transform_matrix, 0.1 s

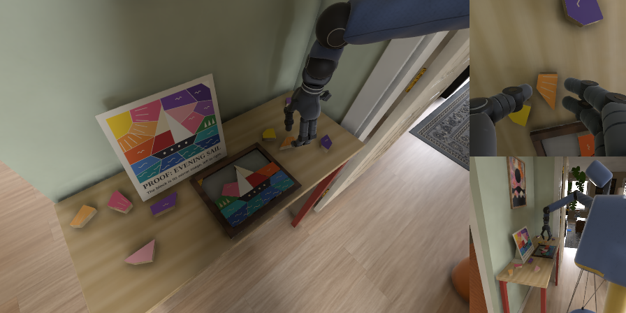R 709 -293 57, 0 0 -100, -100 -7 0, 45, tips 0 -35 177, 15 33 178, -15 33 178. Base. Camera 249 84 629, 57 -21 -80, -26 -96 7
matrix: 0.072 -0.997 -0.003 0.709 -0.997 -0.072 -0.004 -0.293 0.004 0.003 -1.000 0.057; gripper: 0.045; thumb: 0.000 -0.035 0.177; index: 0.015 0.033 0.178; middle: -0.015 0.033 0.178
base: 0.000 0.000 0.000

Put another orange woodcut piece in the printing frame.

matrix: 0.072 -0.997 -0.003 0.709 -0.997 -0.072 -0.004 -0.294 0.004 0.003 -1.000 0.052; gripper: 0.049; thumb: 0.000 -0.037 0.177; index: 0.015 0.035 0.178; middle: -0.015 0.034 0.178
